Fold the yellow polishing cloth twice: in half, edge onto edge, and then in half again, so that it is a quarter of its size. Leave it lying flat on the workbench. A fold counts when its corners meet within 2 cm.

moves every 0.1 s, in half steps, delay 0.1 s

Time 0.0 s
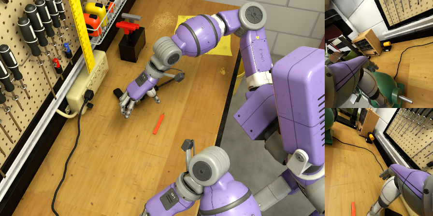C553 R479730425500600500412500453096t515488623i521606624m504606625r487607622e565680473 L497708324500600500588500547096t515512623i521394624m504394625r487393622e555699283

hold
R500496500 L500496500
R500488500e497502509 L500488500e502488502
R500476500e496500513 L502476500e502478502
R500466502e496490513 L500464502e505468503
R502458500500500500500e496482511 L500456500e503462506
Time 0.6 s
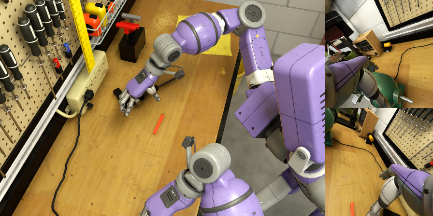C553 R479726425500600500412500453096t515488623i521606624m504606625r487607622e564680475 L497703324500600500588500547096t515512623i521394624m504394625r487393622e556694283

R500446500e495476509 L500446500e503454510
R500448500e495476507 L502450500498500502500e503458508
R500458500e497476507 L500458502e503464506
R500464500e497474507 L500464502e503466506
R500462500500500502500e497472507 L500462500e503464506
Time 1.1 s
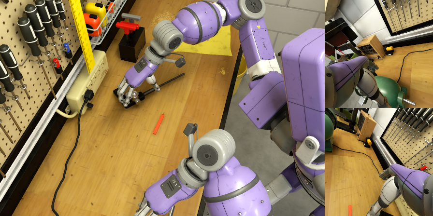C553 R480713425500600500412500453096t515488623i521606624m504606625r487607622e563673477 L497691325499600499588501547096t515512623i521394624m504394625r487393622e557684285

R500456500e497470507 L500456500e503460506
R500454500e497468507 L502452500e503458508
R500458500e497468507 L502456500e505462507
R500458500498500500500e497468507 L500456500e505462507
R500458500e497468507 L500458500e505462507
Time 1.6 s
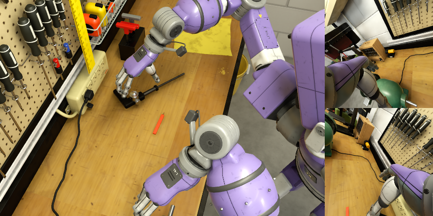C553 R480701425499600499412498453096t515488623i521606624m504606625r487607622e562665478 L497678325499600499588501547096t515512623i521394624m504394625r487393622e558673287

R502458502e495468507 L502458502e505464507
R502456500e495468507 L502458502e507462509
R500458500e495468507 L500456502e507460509
R500464500e493472507 L500462500e507466509
R500458500e493472507 L500458500e510464511
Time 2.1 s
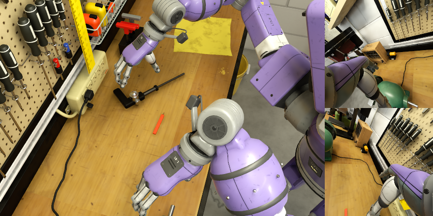C553 R480691425499600499412498453096t515488623i521606624m504606625r487607622e561658480 L498668325499600499588501547096t515512623i521394624m504394625r487393622e560664289

R500458500e493474507 L500460500e512464512
R500464500e491476507 L500464500e512466514
R500466500e489480508 L498466500e515468516
R498472500e487486506 L498474498e517472518
R498484498502500498500e484496504 L496488499e515484516
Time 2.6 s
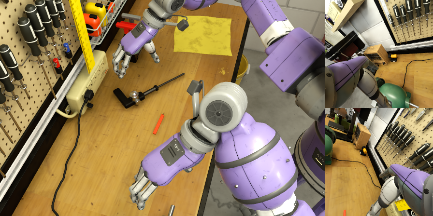C553 R480681425499600499412498453096t515488623i521606624m504606625r487607622e559651482 L497658325499600499588501547096t515512623i521394624m504394625r487393622e563655293

R497498496e486504500 L493500497502500498500e506500513
R497506496 L495508497e497510507
R498502498
hold
hold
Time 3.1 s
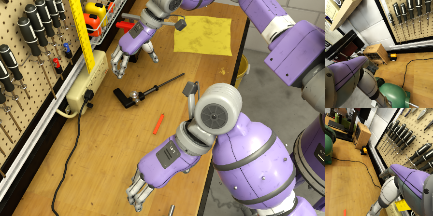C553 R479681424500600500412500453096t515488623i521606624m504606625r487607622e556652482 L496659324501600500588499547096t515512623i521394624m504394625r487393622e564655296

R502496502500500500500
Rm500498500
Ri498500500m500481499r500489501
Ri496500500m500456485r500458494
R500498500i495500500m502445462r502437467
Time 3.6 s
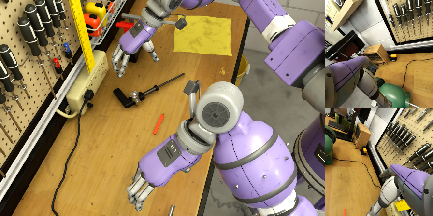C553 R479681425500600500412500453092t515488623i519606624m504584623r487590622e556651482 L497658324500600500588500547096t515512623i521394624m504394625r487393622e564654296

Rm502459456r503450448
Ri498500500m502483469r502478458
Rr501496479
Rm500499494r500499493
Rm500500496r500500495
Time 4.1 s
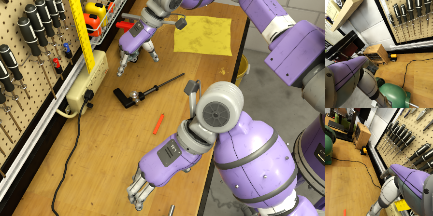C553 R479681425500600500412500453072t515488623i515605624m506544578r490540571e556651482 L497658324500600500588500547096t515512623i521394624m504394625r487393622e564654296

Lm500502500
Rr500501498 Li498500500m500519499r500511501
Li496500500m500544485r500542494
Li495500500m502555462r502563467
Lm502541456r503551448
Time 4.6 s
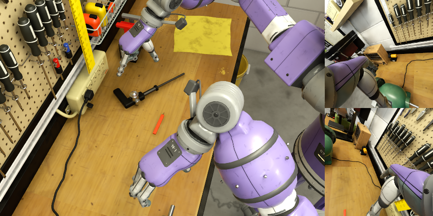C553 R479681425500600500412500453072t515488623i515606624m506544575r490540566e556651482 L497658324500600500588500547080t515512623i517394624m504439609r488438613e564654296

Li498500500m502517469r503523456
Lr501502477
Lm500501494r500500492
Li500501500m500500496r500500496
R506502515500502500500t500506501i500495501 L501500504t500494501i500506501
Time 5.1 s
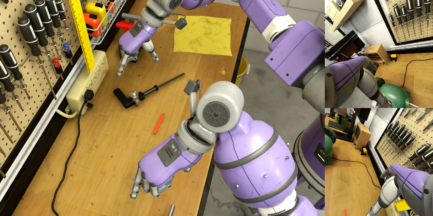C553 R479681425500600500412500453072t515488623i515606624m506544575r490540566e556651482 L497658324500600500588500547072t515512623i515395624m506457576r490460567e564654296

R516504538500504500500t500511501i500489501 L501500508500502500500t500489501i500511501
R528508563500506500500t500512501i500488501 L502500516t500488501i500514501e502490500
R537514581500508500500t500513500i500487500 L503502522500504500500t500487500i500514500e504488499
R540518591500508500500t500512500i500487500 L506506523500504500500t500487500i500513500e502492500
R539522595500508500500t500513500i500488500 L504508524500504500500t500487500i500513500e502496500
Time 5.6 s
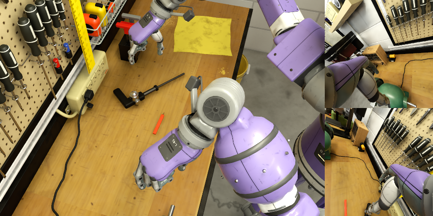C553 R486683439500600500409500458048t515504624i516589625m506544575r490540566e570644485 L497659328500600500589500545047t515496624i516413625m506456575r490460566e564653296

R538526589500508498500t500508500m500500499r500500499 L503512522500504500500t500487500i500513500e500498500
R538528591500508500500t501520498i501481498m500500497r500500497 L504512524500506500500t500489500i500512500e502498500
R538530591502508500500t500502500i500499500m500499500r500499500 L506516523500506500500t500491500i500512500e502496498
R540534589502508500500t500511499i500490499m500500499r500500499 L506518525500506500500t500491500i500504500e505494493
R537538585500508498500t499493501i499508501m500500502r500500502 L506520523500506500500t500491500i500505500e505492493
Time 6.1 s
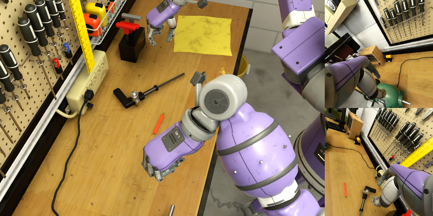C553 R498692466499600500406499465023t515520624i516574625m506543573r490540565e593643488 L499663335500600500591500540018t515478624i516433625m506456575r490460566e565651295

R535540586500506498500m500500501 L506520523500506500500t500497499i500506499m500500499e507490493
R535542586502506500500 L506526525502506500500t501485496i502519495m500500497r500499498e507490493
R535544584502506500500 L506528525502508500500t500499500i499500500m500501500r500499500e507492491
R535548582502506500500 L508530525500508500500t501488497i501508497m500500499r500500499e505492493
R535552582500506500500 L508534525500508500500t499505502i498491503m500500502r500500501e505494493
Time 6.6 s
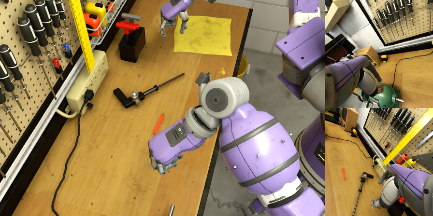C553 R507702486500600500405500470031t515515625i515579625m506543574r490540566e602648488 L500669341500600500594500535003t516468623i516442624m506457573r490459565e566649294

R532552578500506500500 L508534525500508500500e503500495
R534556580502506500500 L508538525500508500500i499492502m500500501e499512496
R534560578502504500500 L508542527500510500500e496520499
R532560576500504498500 L510542527502510500500
R531562574 L510544525502508500500
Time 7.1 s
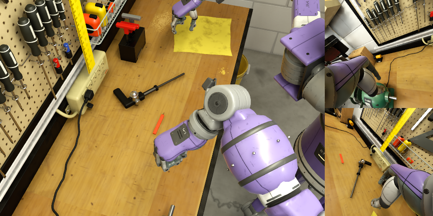C553 R517717507499600500403499474031t515515625i515579625m506543574r490540566e607658489 L503679348500600500596500527010t515471624i515436625m506456574r490459566e566651293

R531564572502504500500 L510548525500508500500
R531566572 L510552527500510500500
R531568570 L510552527500510500500
R529568568 L510554527500510500500
R527570569 L510556527500510500500
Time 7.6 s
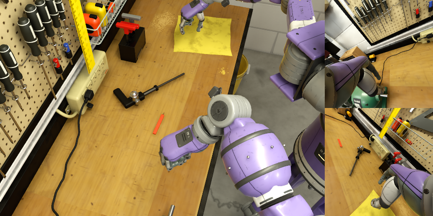C553 R526736527500600500403500476031t515515625i515579625m506543574r490540566e604673490 L506694355499600500598501518010t515471624i515436625m506456574r490459566e565660293

R525568561 L510562525500510498500
R519562546 L509564521500510500500e498530500
R513552532 L508558515500508500500
R510538523 L505544509
R506524515 L503528506500502500500
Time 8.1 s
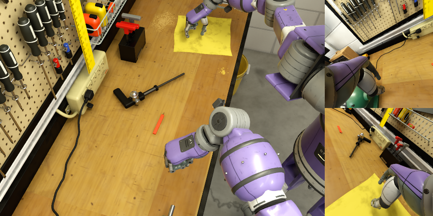C553 R531752539500600500403500476031t515515625i515579625m506543574r490540566e593685489 L508709360500600500599500511010t515471624i515436625m506456574r490459566e564668294

R503514508 L503516504
R503506504 L500506502500502500500
R500502502500502500500
hold
hold
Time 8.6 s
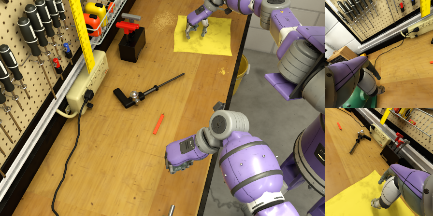C553 R532754540500600500403500477031t515515625i515579625m506543574r490540566e591686489 L508711361500600500600500510010t515471624i515436625m506456574r490459566e564669294

Ri500499500
R500502500t500498500i500501500
R500508500
R498512502
R498512502i500501500
R496510503
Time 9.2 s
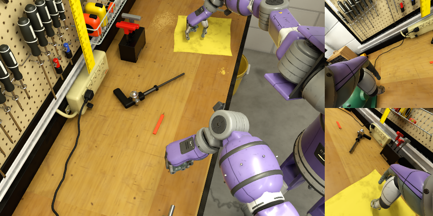C553 R532755540500600500403500477033t515513625i515580625m506543574r490540566e590687489 L508711361500600500600500510010t515471624i515436625m506456574r490459566e564669294

R496510503
R498512502
R498512502500498498500
R498510502
R498508500500500500500
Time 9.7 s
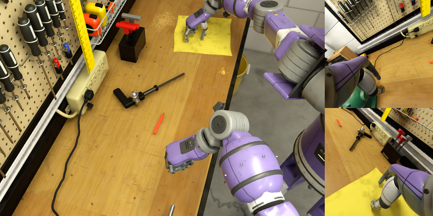C553 R531759541500600500403500476034t515513625i515580625m506543574r490540566e584689488 L508711361500600500600500510010t515471624i515436625m506456574r490459566e564669294

R500508500
R502508500 L502500500
R500508500
R500510500
R500508500
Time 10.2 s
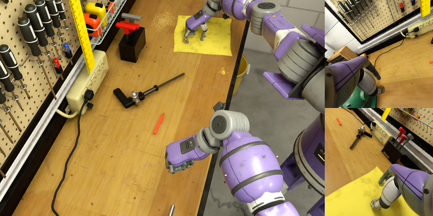C553 R531761541500600500403500477034t515513625i515580625m506543574r490540566e584690487 L509711361500600500600500510010t515471624i515436625m506456574r490459566e564669294

R500508500
R500500500
Rt501501500
hold
hold
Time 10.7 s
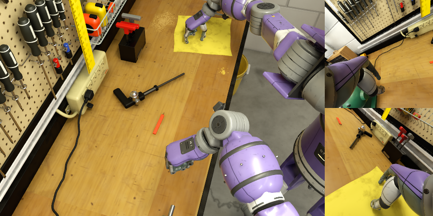C553 R531761541500600500403500477034t515513625i515580625m506543574r490540566e583690487 L509711361500600500600500510010t515471624i515436625m506456574r490459566e564669294

hold
hold
R502502500
R506502499
R513502494500502500500
R523504488500504500500
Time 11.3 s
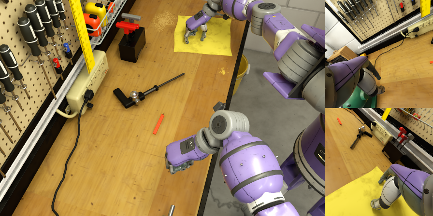C553 R531761540500600500403500477033t515514624i515580625m506543574r490540566e584691487 L509711361500600500600500510010t515471624i515436625m506456574r490459566e564669294

R535504480500506500500
R544504473500508500500
R549504464500510500500
R546504459500510500500
R543504451498508500500t501499500i501498500
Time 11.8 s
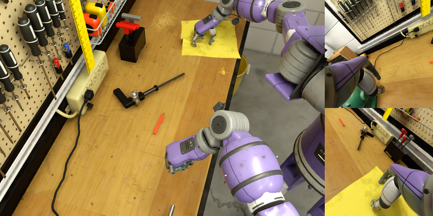C553 R541761533500600501401500484033t515514624i515581625m506543574r490540566e604689487 L509711361500600500600500510010t515471624i515436625m506456574r490459566e564669294

R537504448498508500500t501498500
R530504443498510500500
R523504438498510500500i500499500
R516504435498508500500
R512504431500506500500
